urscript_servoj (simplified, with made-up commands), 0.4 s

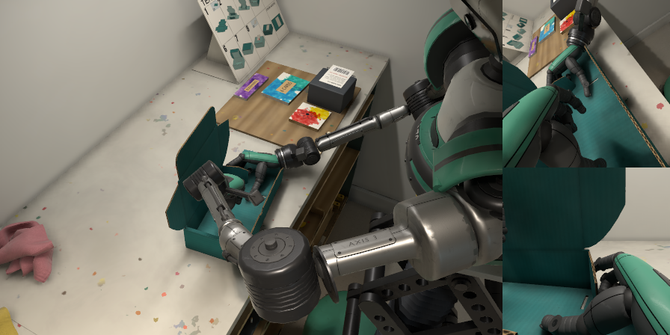R joints 4 36 -35 88 33 8 44, 488 -121 8, 40 70 -60, 90 -16 42, 56, tips 49 1 120, 22 101 126, 7 44 74, -10 40 66, -20 40 58. L joints 79 32 -102 84 111 -45 -57, 450 18 71, 0 2 -100, 8 100 2, 47, tips 15 -4 124, 15 -89 124, 6 -43 74, -10 -40 66, -21 -39 60. Torso joints 332. Base. Camera 230 690 906, 18 -69 -70, -96 -28 2
right: servoj([0.0647, 0.6331, -0.6191, 1.5379, 0.5808, 0.1329, 0.7604])
right: rq_move(107)
right: set_thumb([0.049, 0.001, 0.120])
right: set_index([0.022, 0.101, 0.126])
right: set_middle([0.007, 0.044, 0.074])
right: set_ring([-0.010, 0.040, 0.066])
right: set_little([-0.020, 0.040, 0.058])
left: servoj([1.3748, 0.5611, -1.7809, 1.4745, 1.9347, -0.7889, -0.9876])
left: rq_move(130)
left: set_thumb([0.015, -0.004, 0.124])
left: set_index([0.015, -0.089, 0.124])
left: set_middle([0.006, -0.043, 0.074])
left: set_ring([-0.010, -0.040, 0.066])
left: set_little([-0.021, -0.039, 0.060])
set_torso([0.332])
set_base([0.000, 0.000, 0.0000])

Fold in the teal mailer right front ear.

right: servoj([0.0807, 0.6238, -0.6485, 1.4860, 0.5693, 0.1693, 0.7569])
right: rq_move(99)
right: set_thumb([0.033, -0.003, 0.124])
right: set_index([0.023, 0.096, 0.127])
right: set_little([-0.021, 0.039, 0.059])
left: servoj([1.2594, 0.4957, -1.7805, 1.3356, 1.9322, -0.7408, -1.0973])
left: set_middle([0.007, -0.043, 0.075])
left: set_little([-0.021, -0.038, 0.060])
set_base([0.000, 0.000, -0.0001])
